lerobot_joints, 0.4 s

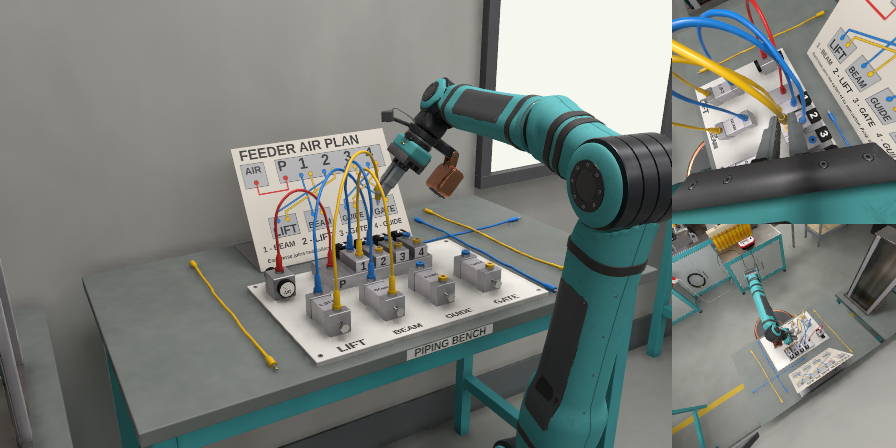R joints 1 -16 109 38 84 89, 504 127 211, 7 61 -79, 100 -7 3, 12. Camera -724 596 623, 90 -27 -35, -29 -96 -3
{"j1.pos": 1.2, "j2.pos": -16.3, "j3.pos": 109.5, "j4.pos": 38.0, "j5.pos": 84.2, "j6.pos": 89.1, "grip.pos": 11}

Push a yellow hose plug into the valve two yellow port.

{"j1.pos": 1.4, "j2.pos": -16.7, "j3.pos": 112.4, "j4.pos": 38.3, "j5.pos": 82.9, "j6.pos": 88.7, "grip.pos": 0}
